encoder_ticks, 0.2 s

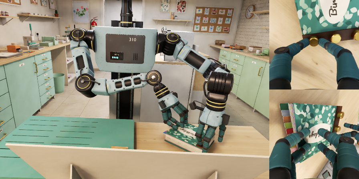R joints 44 -10 -75 88 20 -71 33, 390 248 59, 39 51 -76, 47 61 64, 14, tips 19 -15 131, 19 15 131, -19 15 131, -19 -15 131. L joints 49 50 -46 89 -116 99 158, 511 318 60, 0 0 -100, -66 75 0, 15, tips 19 15 132, 19 -16 132, -19 -56 131, -19 56 131. Torso joints 684. Base. Camera 1062 40 441, -94 2 -33, 0 100 4
2543,1931,1190,3048,2276,1235,2421,14,19,-15,131,19,15,131,-19,15,131,-19,-15,131,2610,2611,1527,3058,730,3180,3848,15,19,15,132,19,-16,132,-19,-56,131,-19,56,131,684,0,0,2048

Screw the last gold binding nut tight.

2539,1932,1183,3033,2272,1247,2421,29,18,-30,134,19,15,131,-19,14,131,-19,-33,135,2627,2607,1508,3049,737,3174,3693,0,19,12,131,19,-10,130,-19,-56,131,-19,56,131,683,0,0,2048
